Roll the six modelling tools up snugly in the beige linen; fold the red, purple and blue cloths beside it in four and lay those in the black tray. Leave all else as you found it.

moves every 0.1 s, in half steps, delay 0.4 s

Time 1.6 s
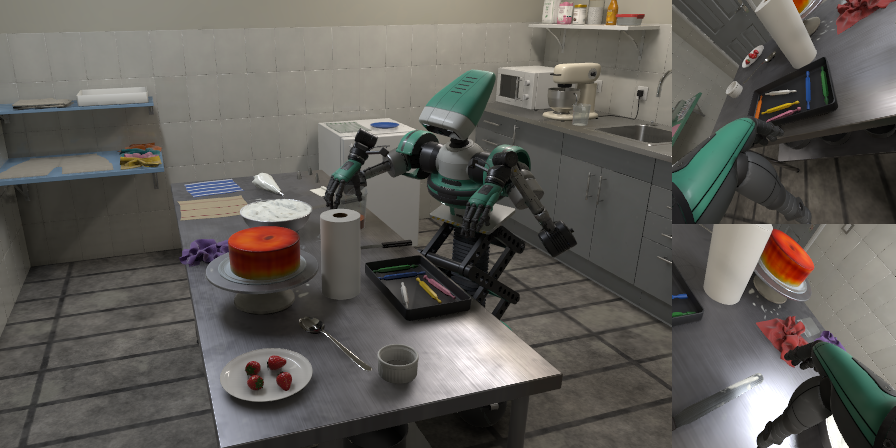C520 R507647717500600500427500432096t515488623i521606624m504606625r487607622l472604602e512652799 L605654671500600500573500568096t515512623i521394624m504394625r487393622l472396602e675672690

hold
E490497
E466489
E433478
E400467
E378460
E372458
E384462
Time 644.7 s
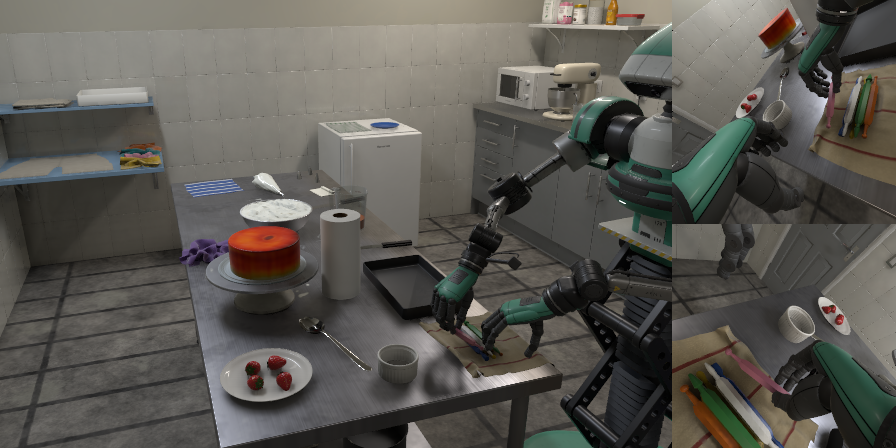C520 R569674558499600499419499441008t515536625i521559626m504558626r488555622l472556609e622622652 L587661513487599505591514461060t515490624i521416625m504415625r487415621l472413609e698620489

R523500508501516498500
R517500506501510498500
R509498503500506500500
R504498501502502501500
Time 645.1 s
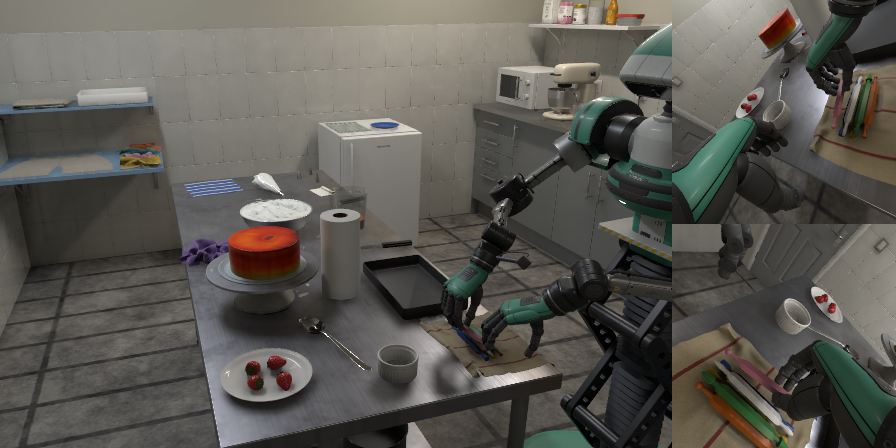C520 R575673560500600500412500453008t515536625i521559626m504558626r488555622l472556609e625625653 L587661513487599505591514461060t515490624i521416625m504415625r487415621l472413609e698620489

hold
hold
hold
R503500503498498499500
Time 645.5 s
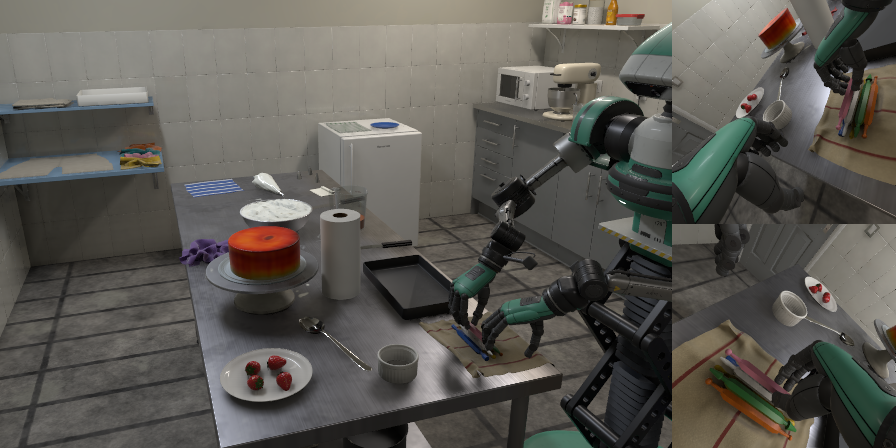C520 R578673561500600500409500459008t515536625i521559626m504558626r488555622l472556609e625626653 L587661513487599505591514461060t515490624i521416625m504415625r487415621l472413609e698620489

R506502508498494499500
R507504509
R509504505
R510504501
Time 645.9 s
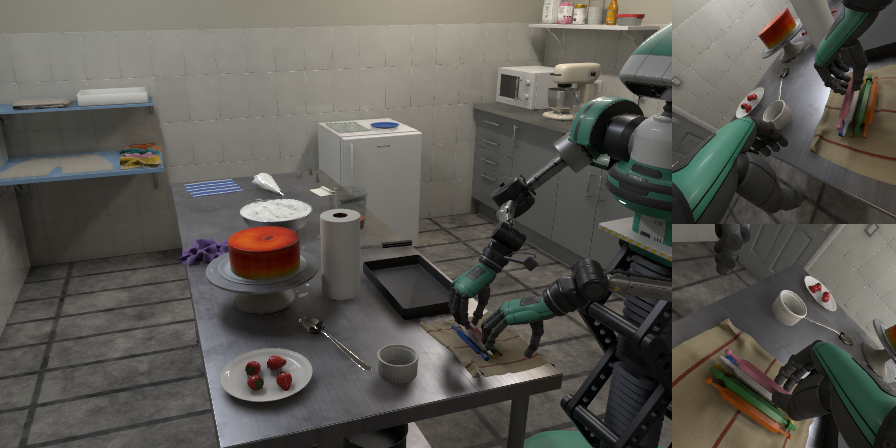C520 R578673561500600500409500459008t515536625i521559626m504558626r488555622l472556609e625626653 L587661513487599505591514461060t515490624i521416625m504415625r487415621l472413609e698620489

R506504502
R502504501i499494498m501498499l500499500
R500504500
R500504500
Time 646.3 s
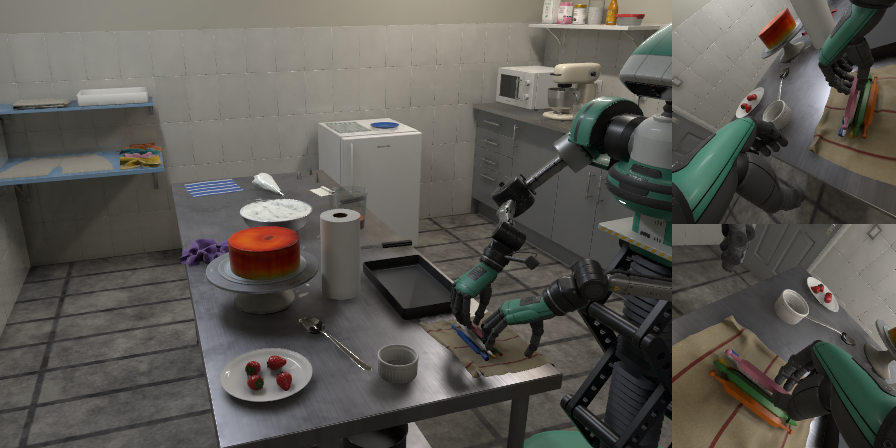C520 R580674562500600500410500457008t515536625i521559626m504558626r488555622l472556609e626626655 L587661513487599505591514461060t515490624i521416625m504415625r487415621l472413609e698620489

R500504500
R500504500
hold
R500502500
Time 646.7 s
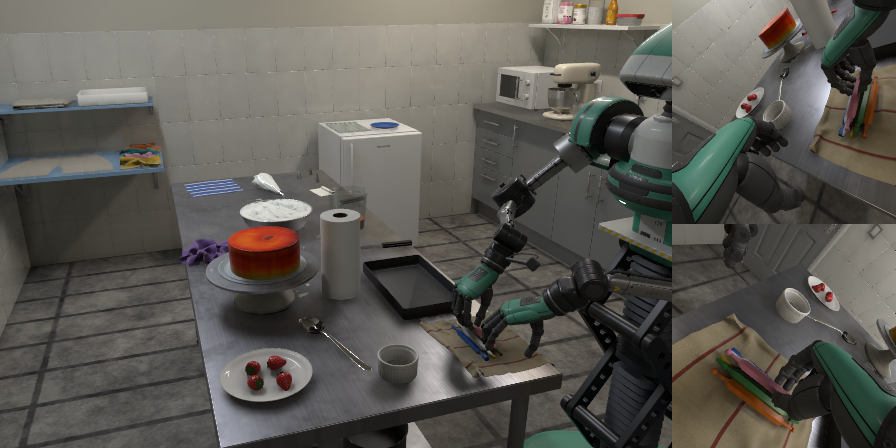C520 R580675562500600500410500457007t515536625i521559626m504558625r488555622l472555609e626627655 L587661513487599505591514461060t515490624i521416625m504415625r487415621l472413609e698620489

R500502500
hold
hold
hold
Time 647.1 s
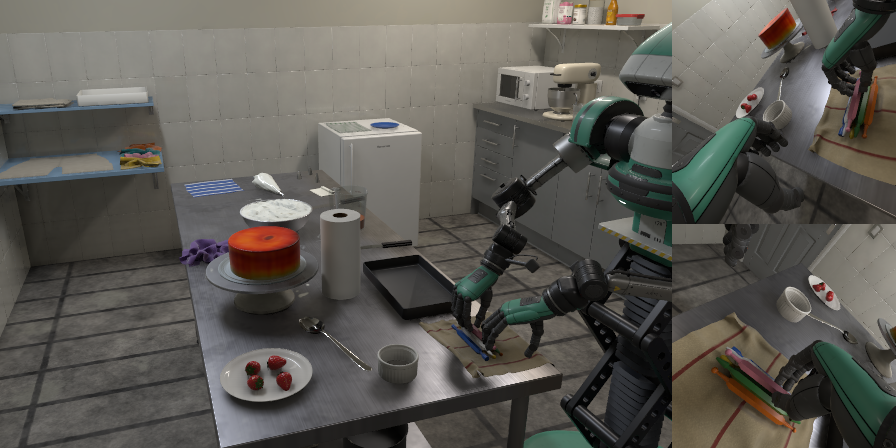C520 R580676562500600500410500457007t515536625i521559626m504558625r488555622l472555609e627627655 L587661513487599505591514461060t515490624i521416625m504415625r487415621l472413609e698620489

hold
hold
Rt500504499i500498499m500499499
Rt501500500i500499500m500499500r500499500
Rt500499500i500501500m500501500r500501500l500501500
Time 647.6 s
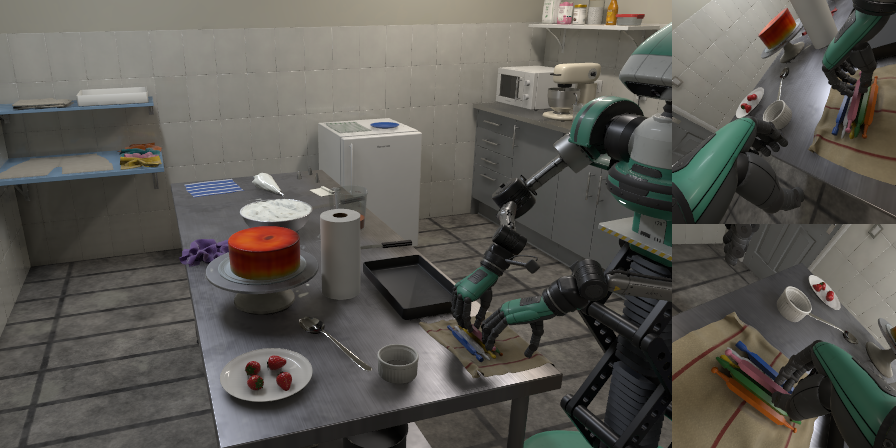C520 R580676562500600500410500457007t515536625i521559626m504558625r488555622l472555609e627627655 L587661513487599505591514461060t515490624i521416625m504415625r487415621l472413609e698620489

Rt500498500i500502500m500502500r500502500l500502500
Rt499495500i500505500m500505500r500508500l500506500
Rt500491500i500509500m500510500r500513500l500510500
Rt500491500i500508500m500509500l500513500
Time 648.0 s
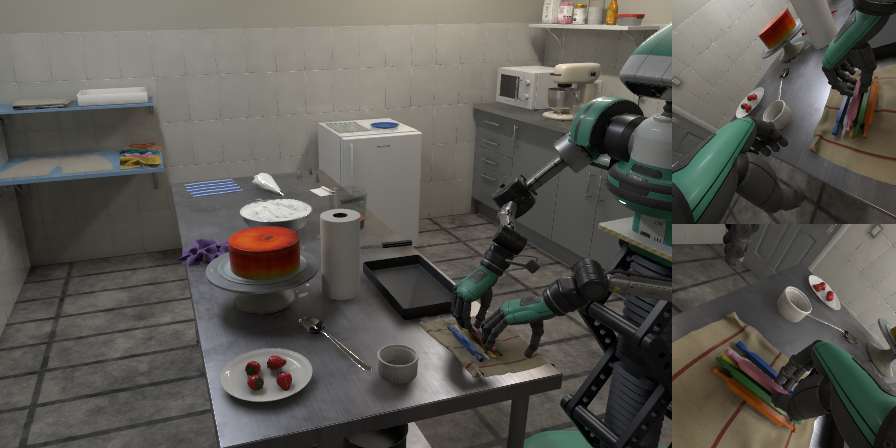C520 R580676562500600500410500457008t516535625i521559626m504558625r488554622l472555609e627627655 L587661513487599505591514461060t515490624i521416625m504415625r487415621l472413609e698620489

Rr500508500l500511500
hold
hold
hold
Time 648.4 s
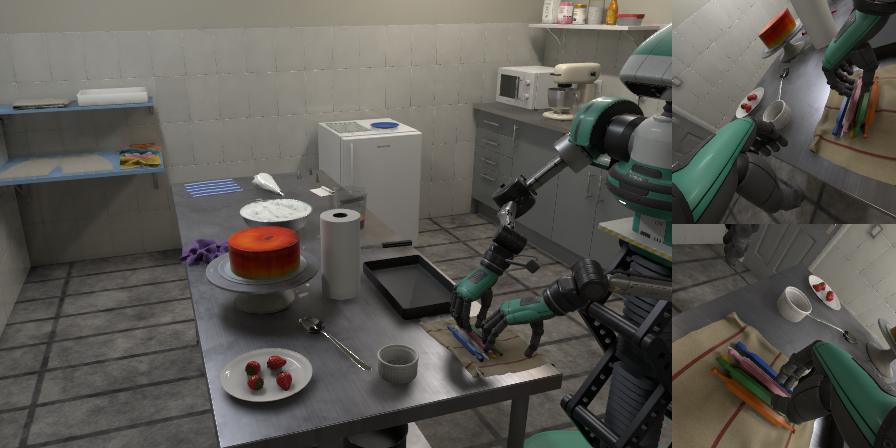C520 R580676562500600500410500457021t515529625i521566626m504565625r488564622l472563609e627627655 L587661513487599505591514461060t515490624i521416625m504415625r487415621l472413609e698620489

hold
hold
R502500501
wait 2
R500498500
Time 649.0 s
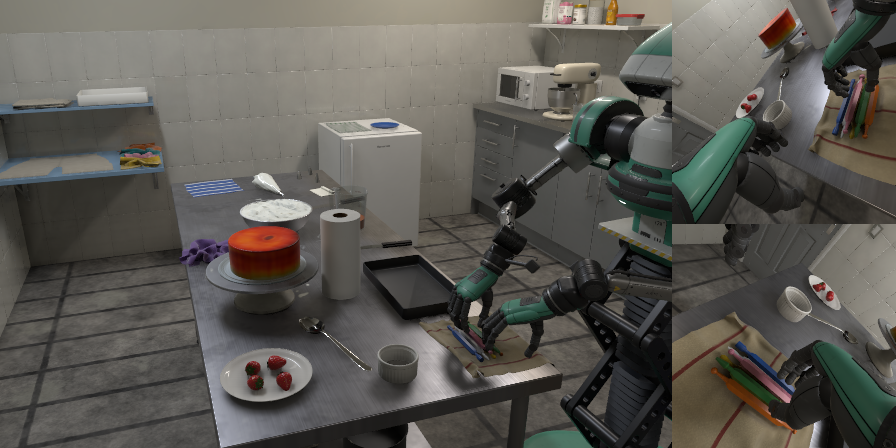C520 R580676562500600500410500457029t515524625i521569626m504569625r487570622l472571609e627627655 L587661513487599505591514461060t515490624i521416625m504415625r487415621l472413609e698620489

R500496500
R500492500
R500488500
R500484500
R500480500
R500482500
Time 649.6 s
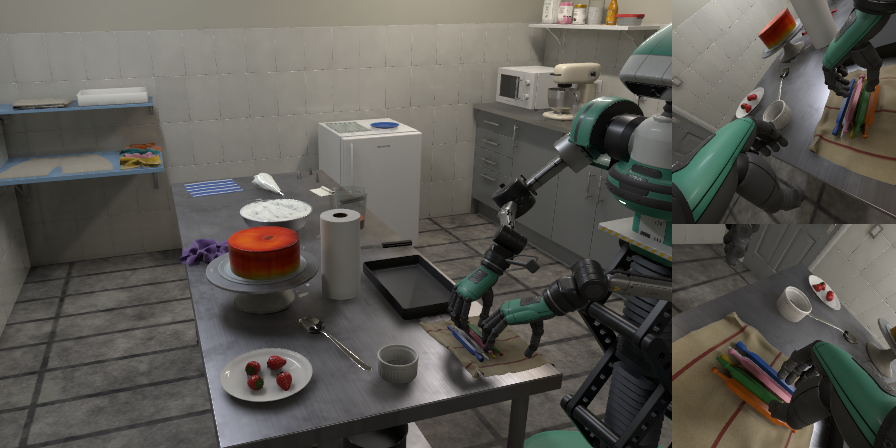C520 R580676562500600500410500457029t515524625i521569626m504569625r487570622l472571609e627627655 L587661513487599505591514461060t515490624i521416625m504415625r487415621l472413609e698620489

hold
hold
hold
R501500498t500496500i500504500m500505500r500504500l500505500
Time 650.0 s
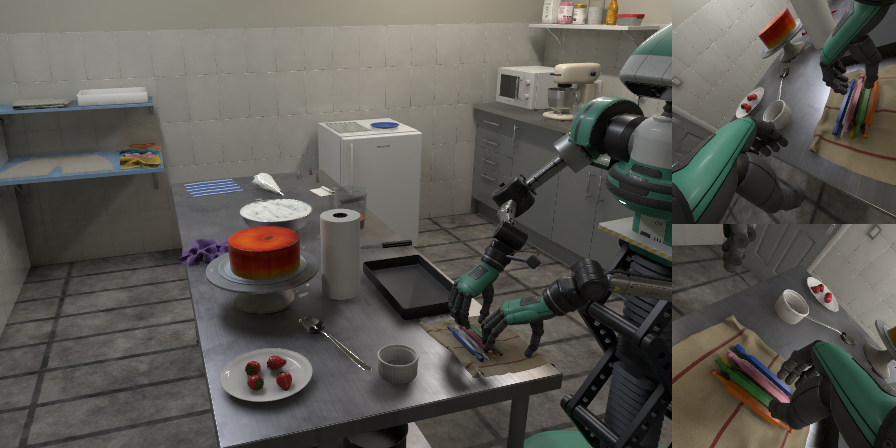C520 R580672562500600500410500457029t515524625i521569626m504569625r487570622l472571609e626626656 L587661513487599505591514461060t515490624i521416625m504415625r487415621l472413609e698620489

R502502494500504500500t500490500i500510500m500510500r500510500l501508500
R502504488499508502500t500485500i500515500m500515500r500512500l500514500
R503504484499510502500t500483500i500517500m500517500r500514500l500516499
R502504482499510502500t500482500i500517500m500517500r500516500l500516497
R502506482500510500500i500512499m500512500r500514499
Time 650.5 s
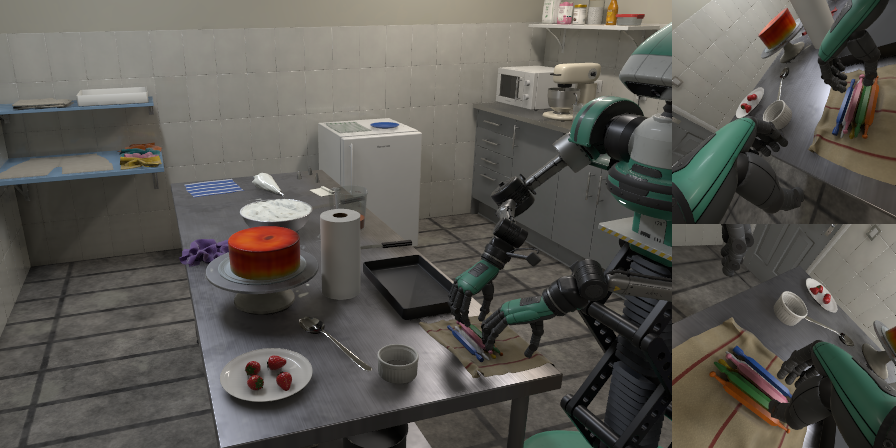C520 R580672562500600500410500457034t515523625i521571626m504572625r487572622l472574609e626626655 L587661513487599505591514461060t515490624i521416625m504415625r487415621l472413609e698620489

R503510486500506500500r500509499
R503514492502504501500i500502500l500502499e500498489
R501518496
R501518498l500501500
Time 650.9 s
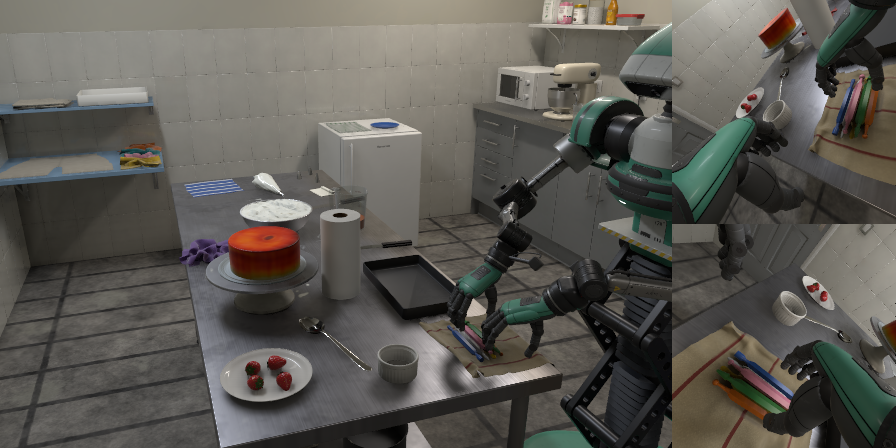C520 R581673558499600499407499463076t515502625i521593626m504592625r487591622l472594607e627627650 L587661513487599505591514461060t515490624i521416625m504415625r487415621l472413609e698620489

R502522501
R503520499
R501518498
R501516498
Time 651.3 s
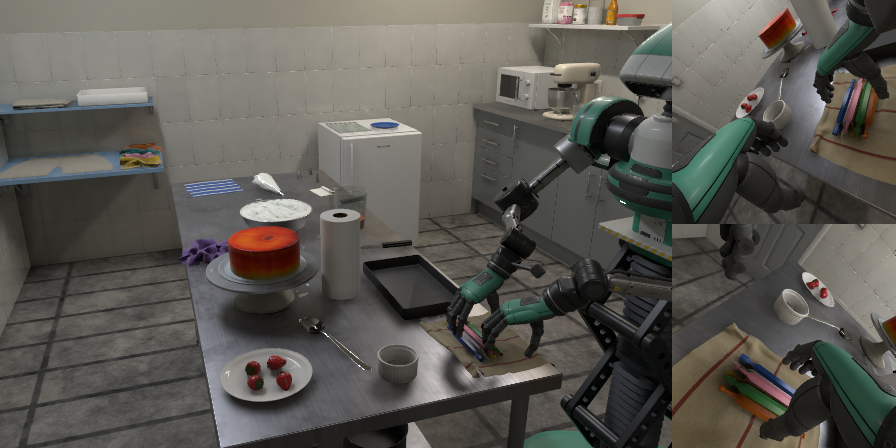C520 R581676557499600500406500466084t515498625i521596626m504596625r487597621l472597606e627627648 L587661513487599505591514461060t515490624i521416625m504415625r487415621l472413609e698620489

R500512500
R500510500
R499508502
hold
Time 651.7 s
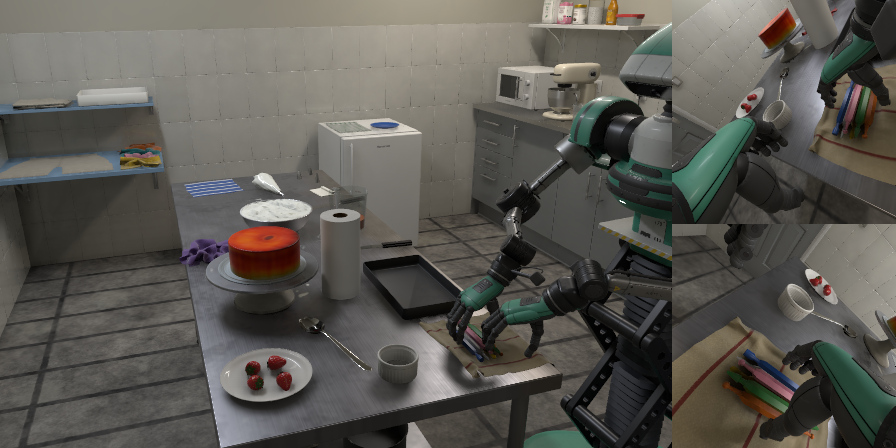C520 R581681557499600500406500466083t515498625i521596626m504596625r487597621l472597606e628629648 L587661513487599505591514461060t515490624i521416625m504415625r487415621l472413609e698620489

R499502502
hold
R500500500
hold
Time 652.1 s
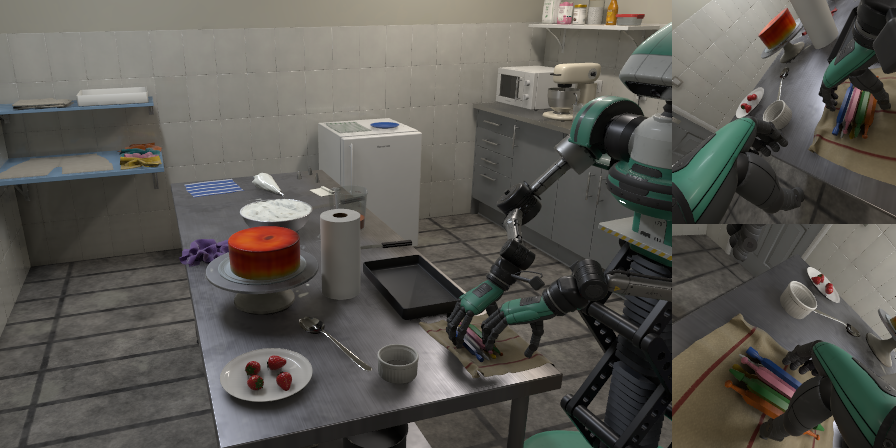C520 R581683557499600500406499466083t515498625i521596626m504596625r487597621l472597606e628629648 L587661513487599505591514461060t515490624i521416625m504415625r487415621l472413609e698620489

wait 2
R501498498497500501500t500501500i500498500m500497500r500497500l500498501
R501498496t500503500i500496500m500495500r500494500l500496502
Rm500495500
R503500499t500503500i500496500l500497501
R504500501t500503500
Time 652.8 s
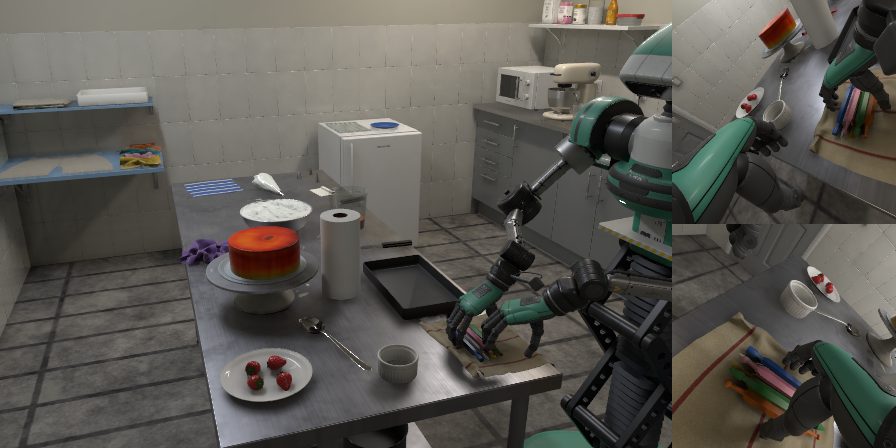C520 R581683556499600500406499466083t515498625i521596626m504596625r487596621l472597606e629629648 L587661513487599505591514461060t515490624i521416625m504415625r487415621l472413609e698620489

Rt500499500i500501500r500498500l500498501
Rt500502500i500499500m500498500r500495500l500496501
Rt500500499i500499500m500499500r500501500l500501500
Rt500501500i501500500r500499500l500499500
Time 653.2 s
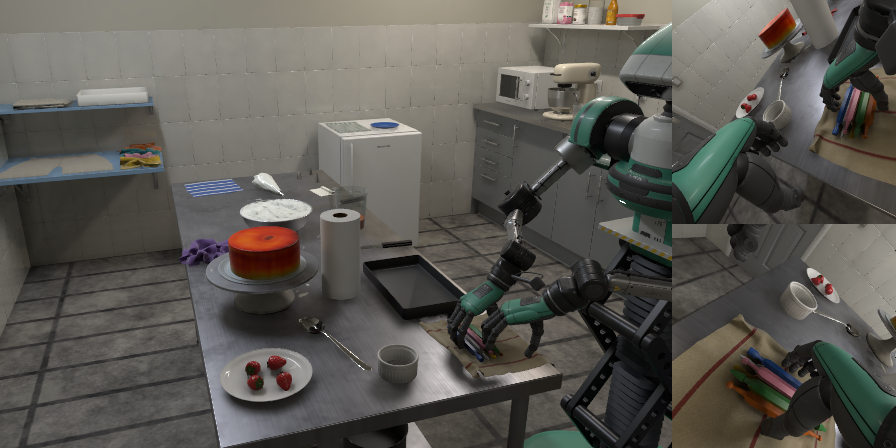C520 R582683556499600499406499466074t515502625i521591626m504591625r487591621l472592608e629629648 L587661513487599505591514461060t515490624i521416625m504415625r487415621l472413609e698620489

Rt500503500i500498500m500498500r500497500l500497500
Rt500501500i500500499m500501500r500501500l500501500
hold
Rt500502500i500498500m500496500r500499500l500499500
R501498503501502498500t500504500i500496501
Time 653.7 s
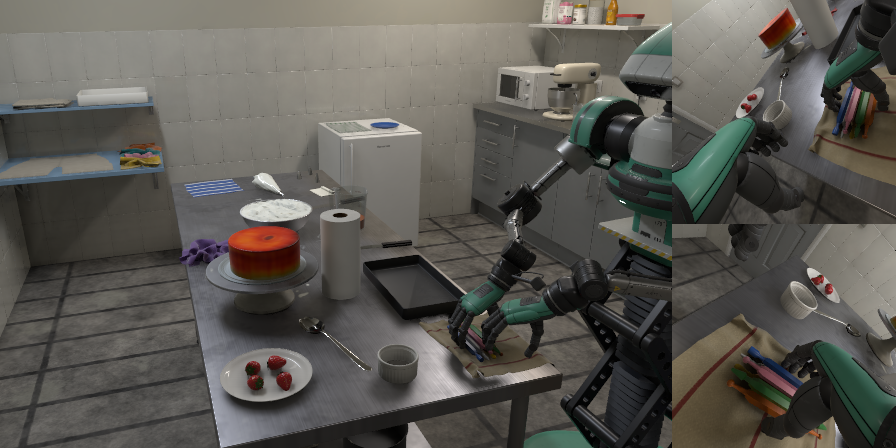C520 R582683556499600499406499466073t515502625i521591626m504590625r487589621l472590609e629629648 L587661513487599505591514461060t515490624i521416625m504415625r487415621l472413609e698620489

R502496505t500501500i500497501m499500500r500494500l500495500
Rt500504500i500496500m500501500r500495500l500497499
Rt500504500m500501500r500496500
R502500501m500499500
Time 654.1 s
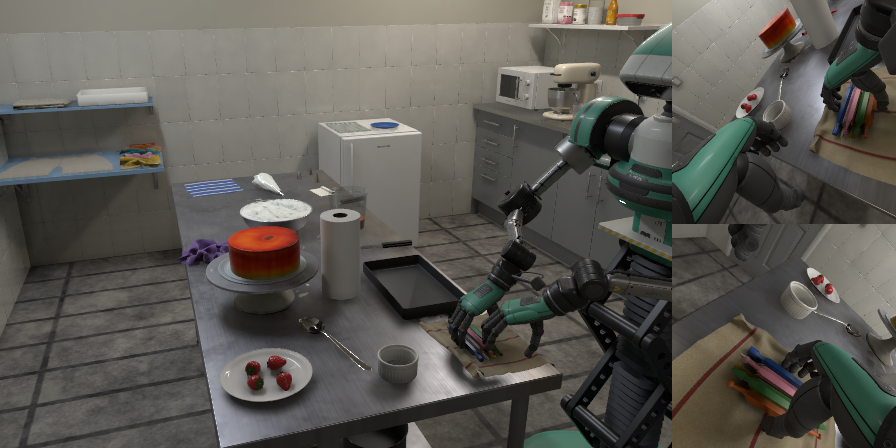C520 R582683556499600499406499466068t515505625i521589625m504588625r487588621l472588609e629629648 L587661513487599505591514461060t515490624i521416625m504415625r487415621l472413609e698620489

Rt500503500i500497500m500498500r500497500l499500499
Rt500499500i500501500m500498500r500504500l500505500
Rr500504500
hold
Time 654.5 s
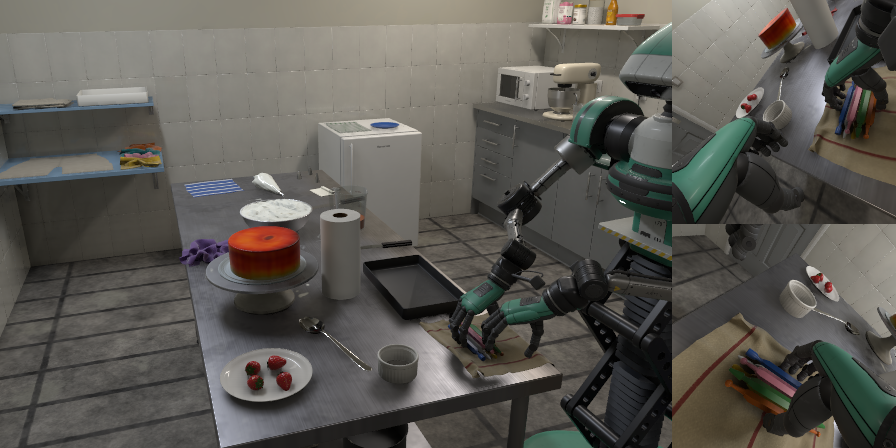C520 R582682557500600500406499467062t515509625i521585625m504588625r487582621l473583609e629629648 L587661513487599505591514461060t515490624i521416625m504415625r487415621l472413609e698620489

hold
hold
hold
hold
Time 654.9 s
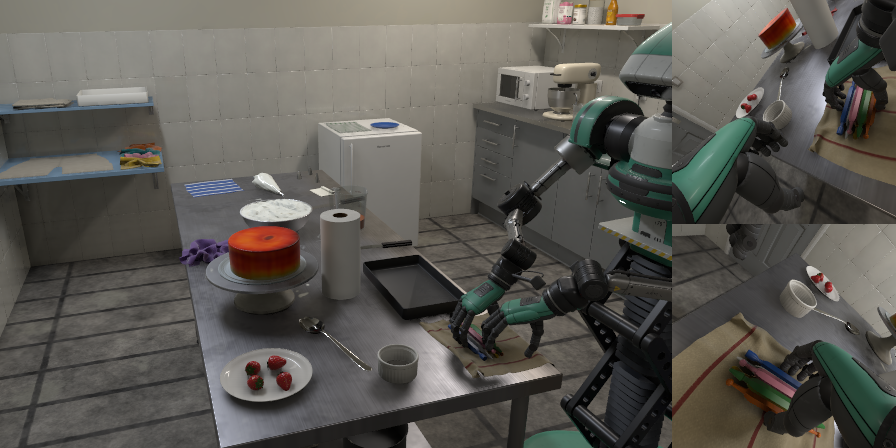C520 R582682557500600500406500467062t515509625i521585625m504586625r487585621l473588609e629629648 L587661513487599505591514461060t515490624i521416625m504415625r487415621l472413609e698620489

R502500501502498501500t500501500i500498500m500498500r500499500l500498500
R503500499t500503500m500499500
R503500499t500505500i500498500m500499500
R504502499i500498500m500499500r500495500l500495500
Rt500504500i500497500m500498500r500494500
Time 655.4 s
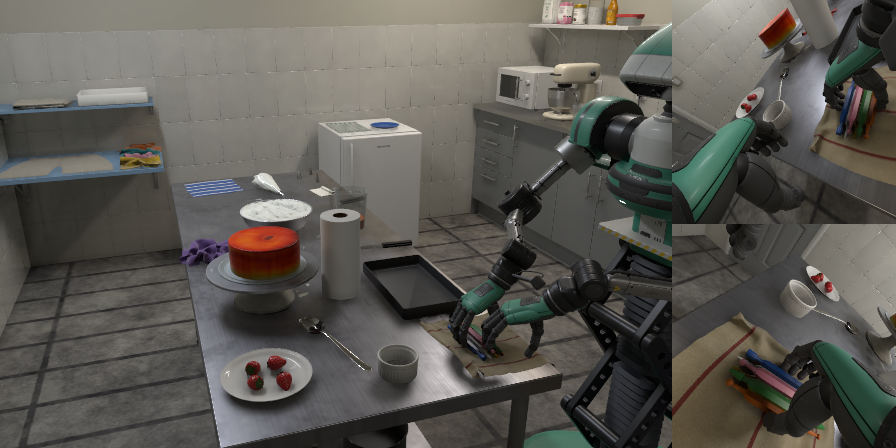C520 R582682557500600500406500467062t515508625i521586625m504586625r487585621l473588609e629629648 L587661513487599505591514461060t515490624i521416625m504415625r487415621l472413609e698620489

Rt500498500i500499500m500499500r500501500l500501500
Rr500503500
Rt500497500
Rt500499500l500501500
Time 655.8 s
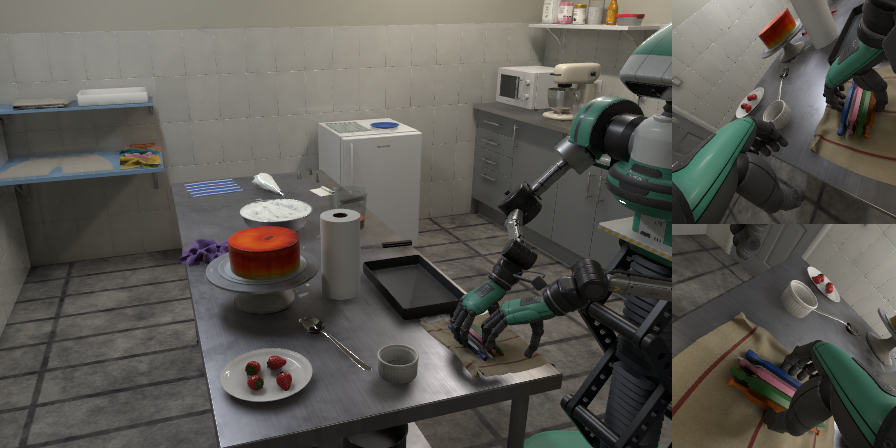C520 R583683557499600500406499466057t515512625i521584625m504585625r487582621l473583609e629630648 L587661513487599505591514461060t515490624i521416625m504415625r487415621l472413609e698620489

hold
hold
Rt500497500i500504500m500503500r500503500l500503500
R500498500t500493500i500509500m500507500r500507500l500504500
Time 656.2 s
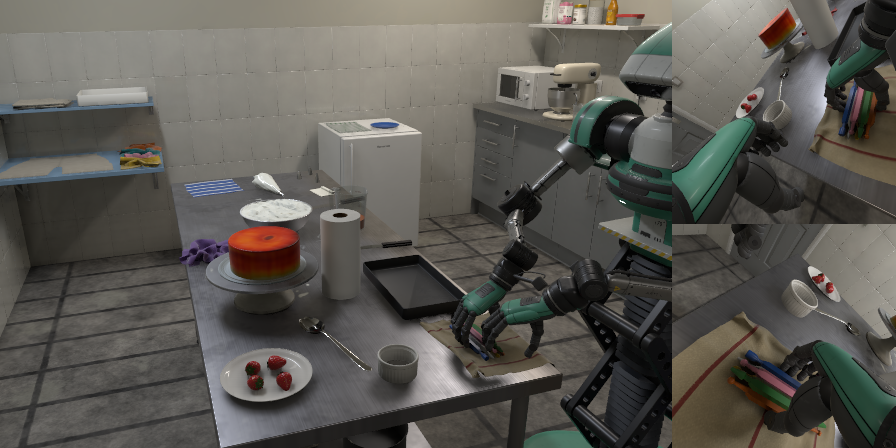C520 R583683557499600500406499466059t515510625i521583625m504584625r487584621l473586609e629630648 L587661513487599505591514461060t515490624i521416625m504415625r487415621l472413609e698620489

Rt500494500i500507500m500506500
Ri500503500l500503499
hold
R500496500
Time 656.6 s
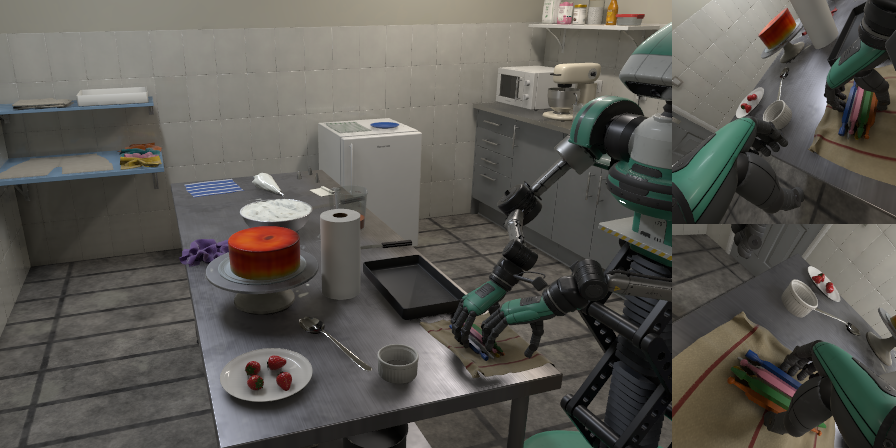C520 R583683557499600500406500466065t515507625i521587625m504587625r487587622l472589609e629630648 L587661513487599505591514461060t515490624i521416625m504415625r487415621l472413609e698620489

R500494500
R500490500
R500484500
R500476500
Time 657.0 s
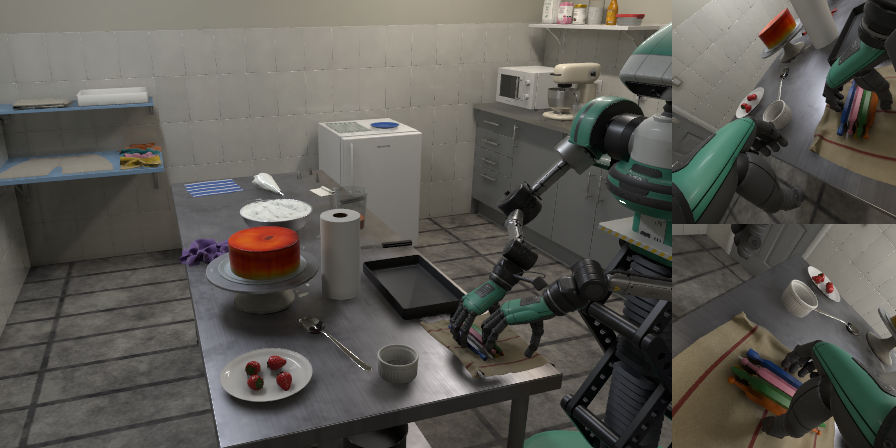C520 R583682557499600500406500466072t515504625i521591625m504590625r487591621l472592608e629630648 L587661513487599505591514461060t515490624i521416625m504415625r487415621l472413609e698620489

R499472502
R500470500
R500472500
R500482500
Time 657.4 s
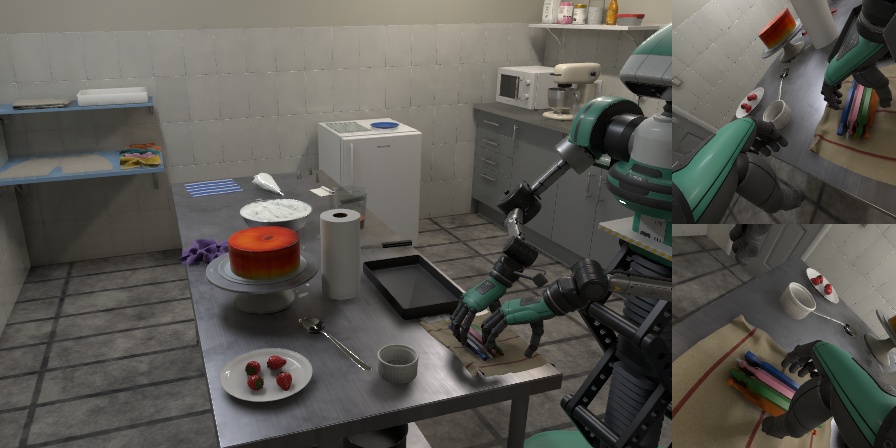C520 R583678557499600500406499466072t515504625i521591625m504590625r487591621l472592608e628629648 L587661513487599505591514461060t515490624i521416625m504415625r487415621l472413609e698620489

hold
hold
hold
R496498505499500502500t500505500i500495500m500494500r500494500l500495501
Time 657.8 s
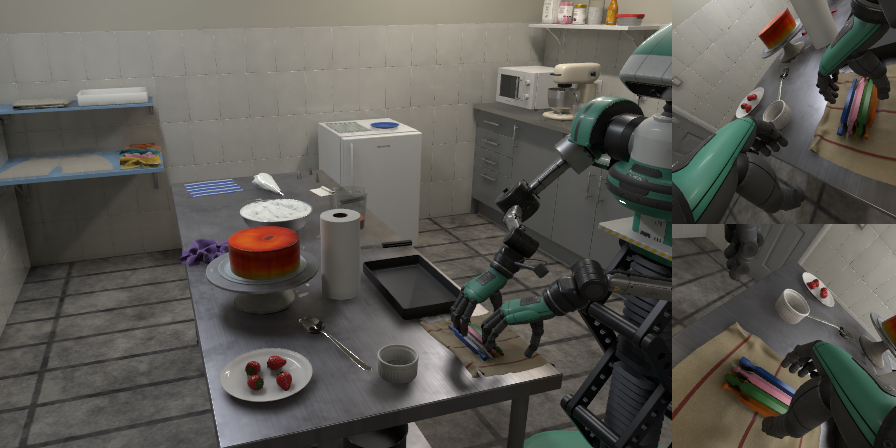C520 R583674557499600500406499466072t515504625i521591625m504590625r487591621l472592608e627628649 L587661513487599505591514461060t515490624i521416625m504415625r487415621l472413609e698620489

R488498511499500504500t500510500i500489500m500489500r500489500l500489501
R481496519499502504500t500511500i500488500m500488500r500488500l500488501e493492519
R475496523497502503500t500510500i500488500m500488500r500488500l500489500
R470494526496500505500t500510500i500488500m500489500r500489500l500490500
R470498526498500506500t500509500i500495500m500495500r500495500l500496500
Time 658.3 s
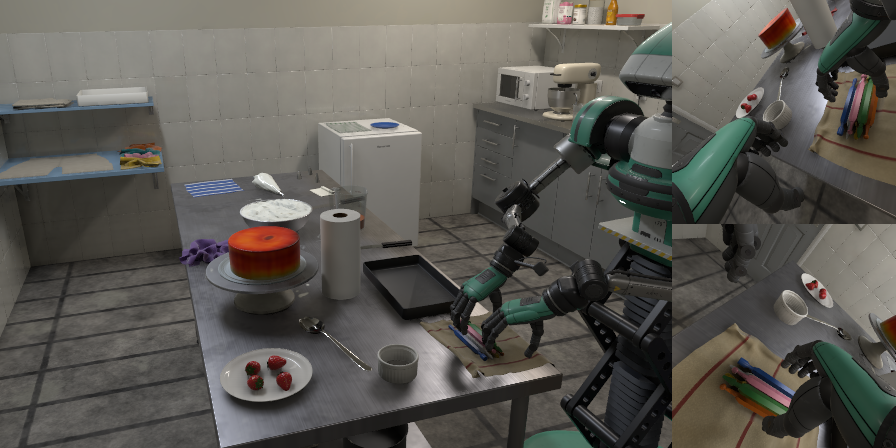C520 R582674558498600500406498466062t515508625i521585625m504585625r487585622l472586609e627628650 L587661513487599505591514461060t515490624i521416625m504415625r487415621l472413609e698620489

R472498524498500506500t500499500r500496500l500497500
R474502525498500506500t500503499i500496499m500497499
R474504525498500506500t500502500i500497500m500498500
R475506523t500504500i500499500m500499500
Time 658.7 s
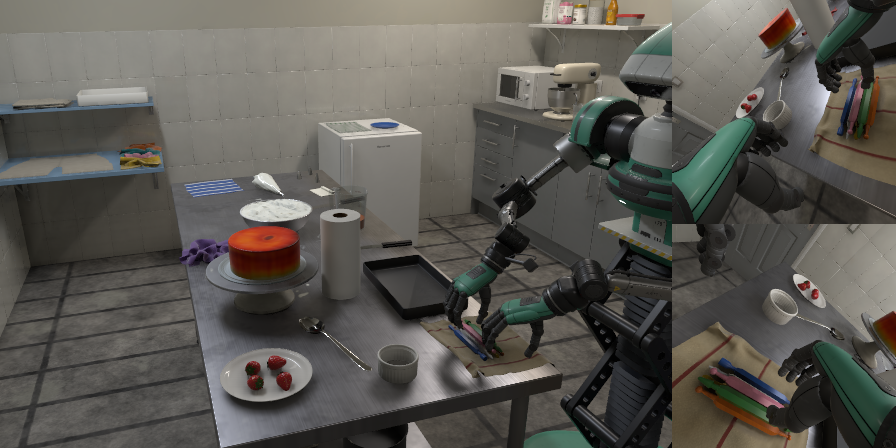C520 R576673563495600498406494467036t515521625i521571626m504571625r487572622l472573609e626626654 L587661513487599505591514461060t515490624i521416625m504415625r487415621l472413609e698620489

R481506519499502504500t500507499i500498500m500499500
R487502512t500501500i500499500
R494500506499500502500i501500500m500499500
Ri500501500
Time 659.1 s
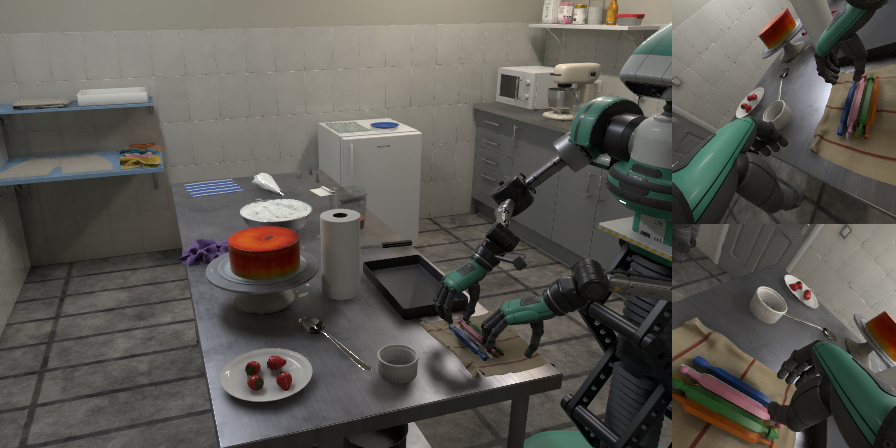C520 R570674568491600497406491467031t515523625i521569625m504570625r487570622l472572609e626626658 L587661513487599505591514461060t515490624i521416625m504415625r487415621l472413609e698620489

Rt500499500m500501500
hold
R500500500
R500504500
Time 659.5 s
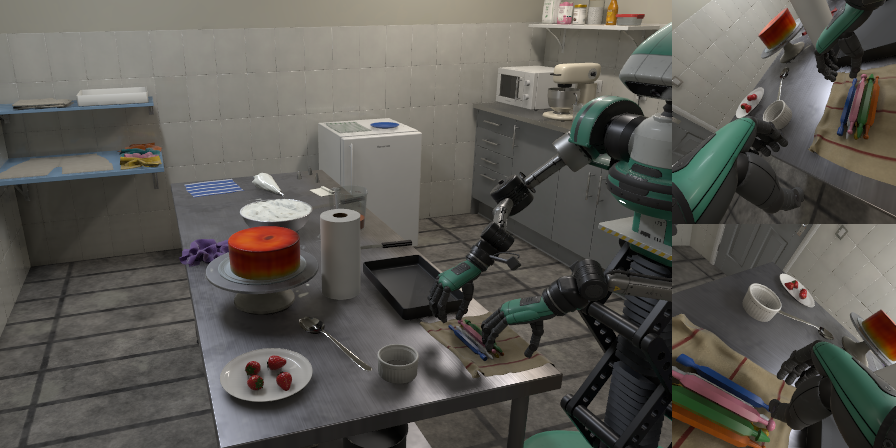C520 R568674569490599497406489467030t515524624i521569625m504570625r487570622l472572609e626626660 L587661513487599505591514461060t515490624i521416625m504415625r487415621l472413609e698620489

R500508500
R498510499
R497512501
R499512502
R500512500
R500512500
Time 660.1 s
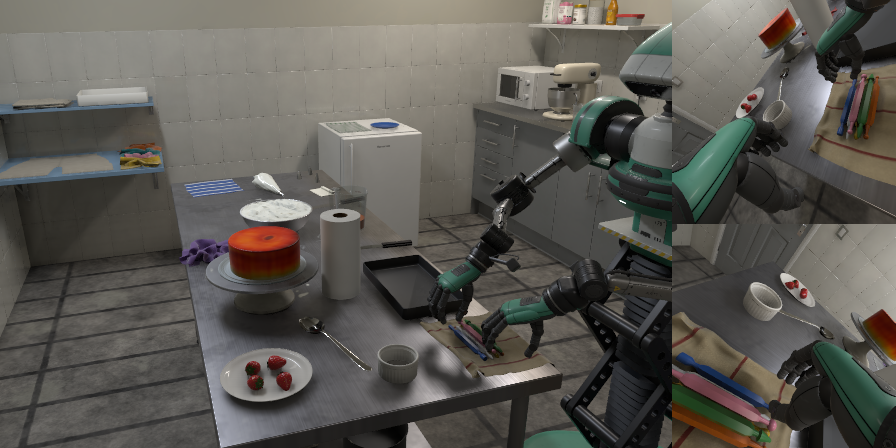C520 R568676569490599497406489467030t515524624i521569625m504570625r487570622l472572609e627626659 L587661513487599505591514461060t515490624i521416625m504415625r487415621l472413609e698620489

R500512500
R500512500
R501512498
R500512500
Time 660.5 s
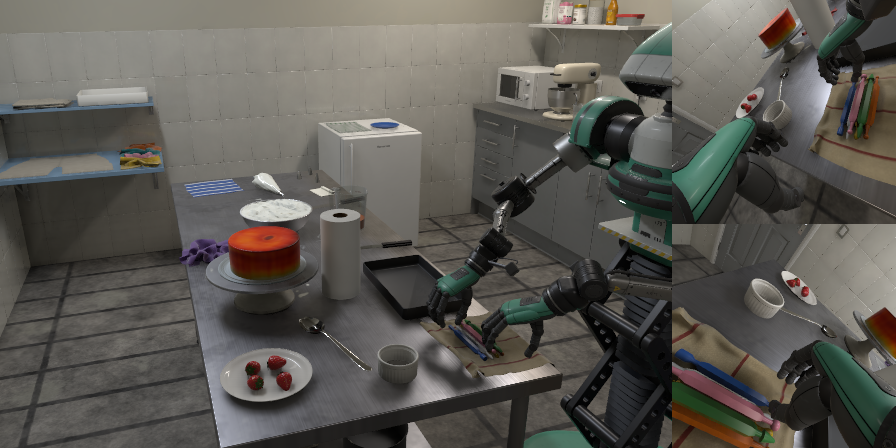C520 R568678569490599497406489467030t515524624i521569625m504570625r487570622l472572609e627627659 L587661513487599505591514461060t515490624i521416625m504415625r487415621l472413609e698620489

R500508500
R500504500
hold
hold
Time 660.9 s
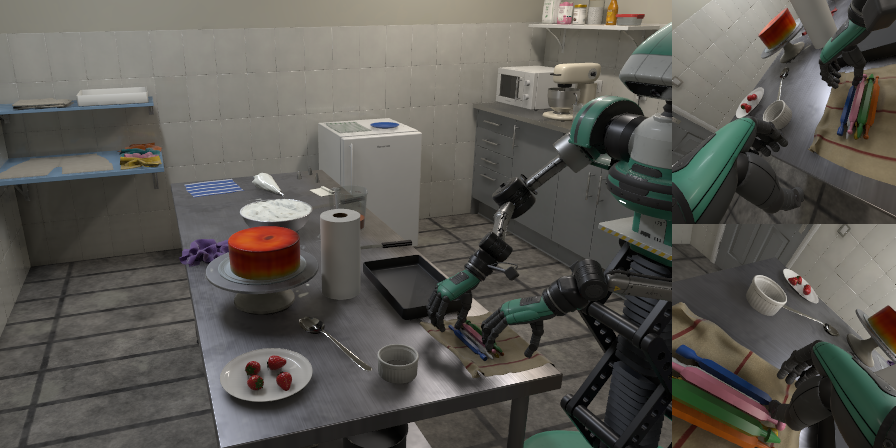C520 R568681569490599497406489467030t515524624i521569625m504570625r487570622l472572609e628628658 L587661513487599505591514461060t515490624i521416625m504415625r487415621l472413609e698620489

hold
hold
hold
hold
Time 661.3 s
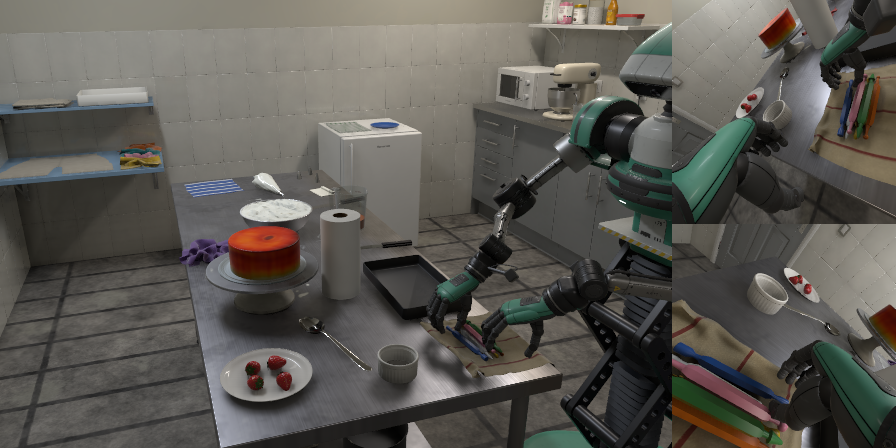C520 R568682569490599497406489467030t515524624i521569625m504570625r487570622l472572609e628628658 L587661513487599505591514461060t515490624i521416625m504415625r487415621l472413609e698620489

hold
hold
hold
hold
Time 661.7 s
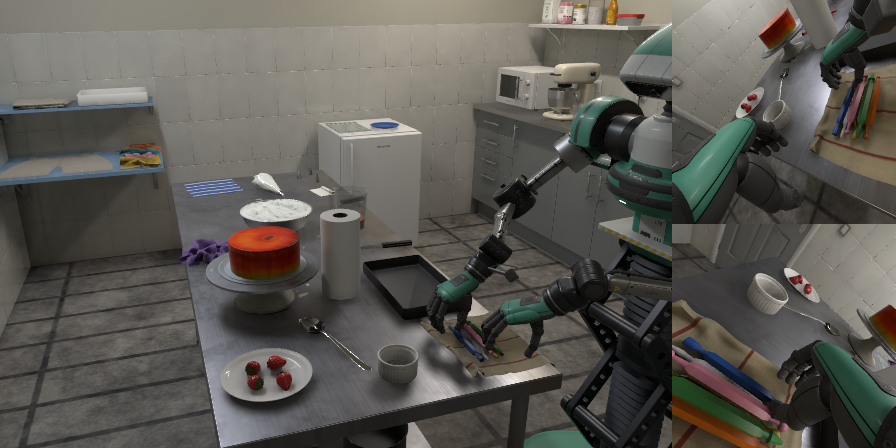C520 R568682569490599497406489467030t515524624i521569625m504570625r487570622l472572609e628628658 L587661513487599505591514461060t515490624i521416625m504415625r487415621l472413609e698620489

hold
hold
hold
hold
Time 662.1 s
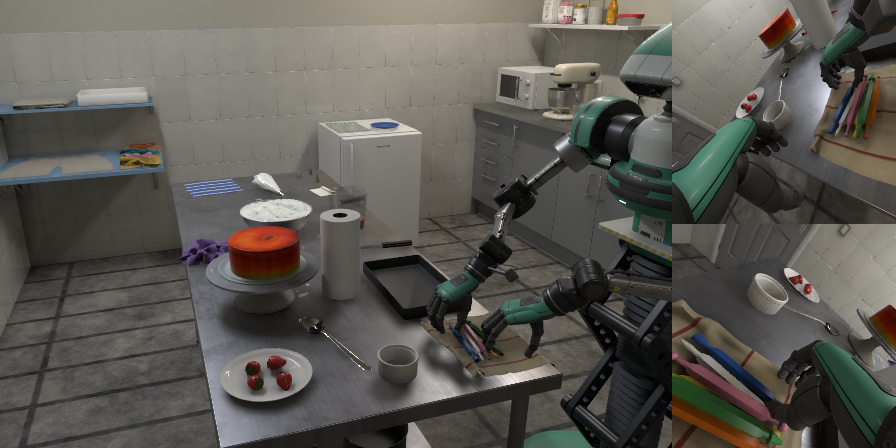C520 R568682569490599497406489467030t515524624i521569625m504570625r487570622l472572609e628628658 L587661513487599505591514461060t515490624i521416625m504415625r487415621l472413609e698620489

hold
R499494502
R499488502
R497484501
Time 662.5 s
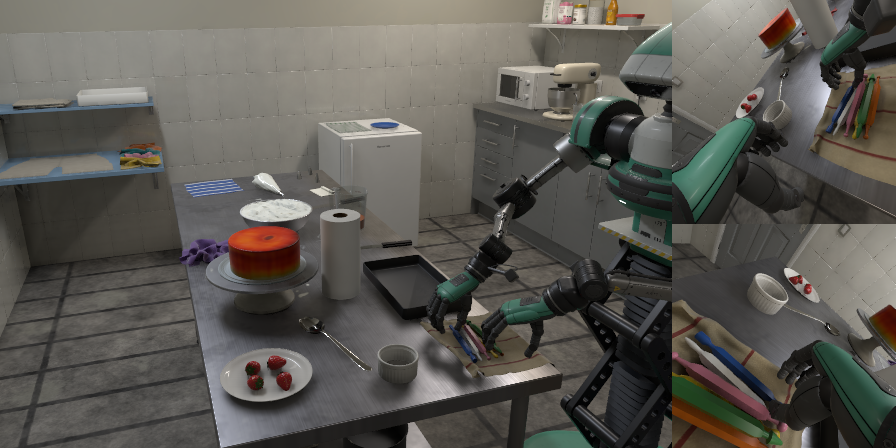C520 R568682569490599497406489467030t515524624i521569625m504570625r487570622l472572609e628628658 L587661513487599505591514461060t515490624i521416625m504415625r487415621l472413609e698620489

R498482499
R498478499e490490503
R498476499e490488505
R500474500
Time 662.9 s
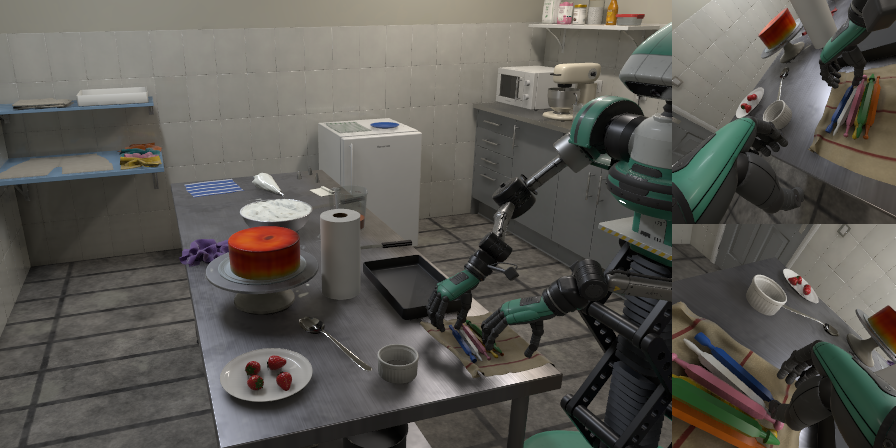C520 R567680569490599497406489467030t515524624i521569625m504570625r487570622l472572609e628627659 L587661513487599505591514461060t515490624i521416625m504415625r487415621l472413609e698620489

R501474498
R500482500
R500494500
hold
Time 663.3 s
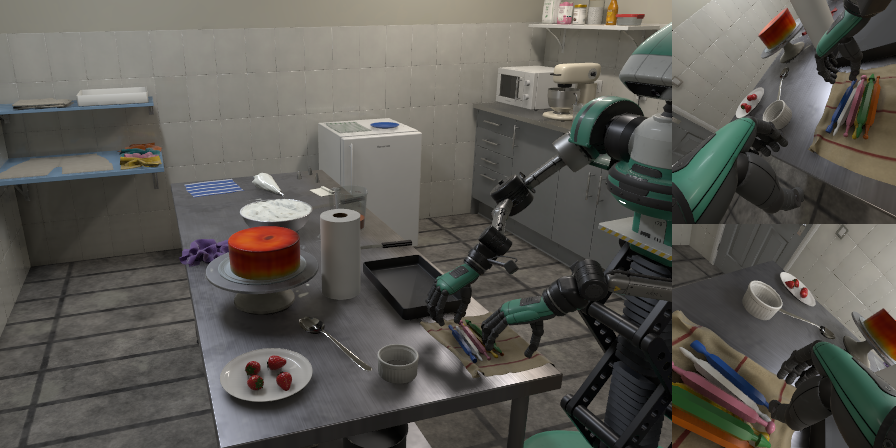C520 R567675569490599497406489467030t515524624i521569625m504570625r487570622l472572609e626625659 L587661513487599505591514461060t515490624i521416625m504415625r487415621l472413609e698620489

hold
R508500494t500494500i500506500m500506500r500506500l500505500
R515500486501500498500t500489500i500512500m500511500r500512500l500511500
R528500476502500494500t500484500i500516500m500516500r500516500l500516500
R535500468503500492500t500482500i500517500m500517500r500515500l501513499
